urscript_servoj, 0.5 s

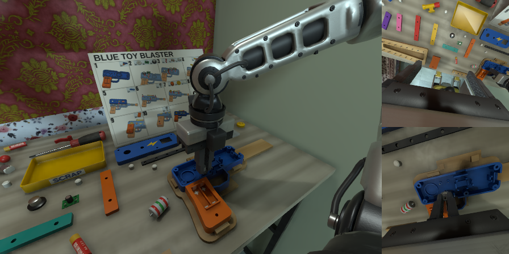R joints -18 134 27 130 -55 66 -125, 318 -232 46, 0 0 -100, -9 -100 0, 11. L joints 140 24 -97 73 -48 115 -124, 385 121 303, 0 0 -100, 0 -100 0, 110. Torso joints 210. Base. Head -35 30. Camera 114 -52 308, 71 -50 -50, -57 -82 0
servoj([-0.3223, 2.3443, 0.4718, 2.2725, -0.9564, 1.1477, -2.1746]) # right
rq_move(230) # right
servoj([2.4443, 0.4177, -1.6861, 1.2787, -0.8403, 2.0111, -2.1564]) # left
rq_move(0) # left
set_torso([0.210])
set_base([0.000, 0.000, 0.0000])
set_head([-0.6126, 0.5251])

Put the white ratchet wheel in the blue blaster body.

servoj([-0.3808, 2.3099, 0.5086, 2.2841, -1.0178, 1.1554, -2.1286]) # right
rq_move(236) # right
servoj([2.4437, 0.4188, -1.6863, 1.2817, -0.8404, 2.0094, -2.1554]) # left
